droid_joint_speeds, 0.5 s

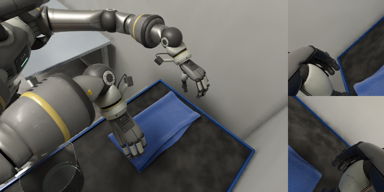R joints -29 129 61 118 74 -93 108, 615 -253 111, 3 -3 -100, 69 -72 4, 43, tips 13 12 104, 18 66 105, 3 67 105, -11 67 102, -23 69 92. L joints 112 16 -76 62 82 -46 0, 819 -54 111, 22 -23 -95, -66 68 -32, 42, tips 13 -12 105, 17 -67 105, 3 -67 105, -11 -67 102, -23 -69 92. Torso joints 175. Camera 613 -451 562, 6 63 -78, 100 1 8

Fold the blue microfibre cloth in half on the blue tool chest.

[0.19, 0.18, 0.19, 0.24, 0.39, -0.22, 0.32, 0.47, 0.000, 0.000, 0.000, 0.000, 0.000, 0.000, 0.000, 0.000, 0.000, 0.000, 0.000, 0.000, 0.000, 0.000, 0.000, 0.14, 0.38, 0.03, 0.55, 0.05, -0.36, 0.23, 0.48, 0.000, 0.000, 0.000, 0.000, 0.000, 0.000, 0.000, 0.000, 0.000, 0.000, 0.000, 0.000, 0.000, 0.000, 0.000, -0.001]
